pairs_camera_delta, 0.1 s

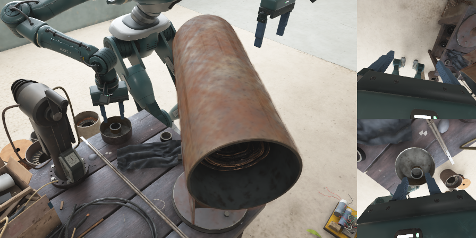R -217 -8 918, -2 76 65, -95 20 -25, 45. L 272 -245 814, -2 75 66, -73 44 -53, 110. Camera 668, 2 -76 -66

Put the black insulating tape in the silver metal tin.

R: position x=+9 y=-2 z=-2 rotation rx=-1.0 ry=+0.7 rz=-0.1 grip=+4
